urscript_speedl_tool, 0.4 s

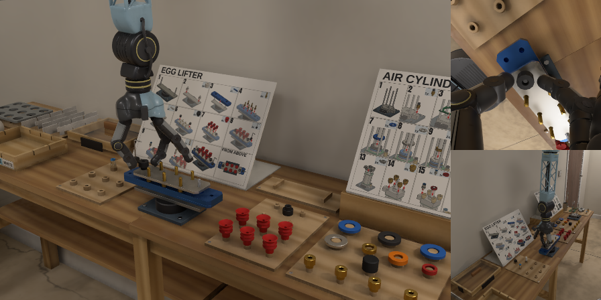R -206 484 1184, 0 100 0, 94 0 34, 33, tips 0 -29 176, 30 108 170, 0 27 178, -30 107 170. Base. Camera 1381, 0 36 93, 100 1 0

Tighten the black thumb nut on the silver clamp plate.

speedl(in_tool([0.000, -0.001, 0.000, 0.00, 0.00, -0.08]), a=5)
rq_move(200)
set_thumb([0.000, 0.004, 0.001])
set_index([0.000, 0.023, -0.021])
set_middle([0.000, 0.000, 0.000])
set_ring([0.000, 0.028, -0.021])
set_base([0.000, 0.000, 0.000])
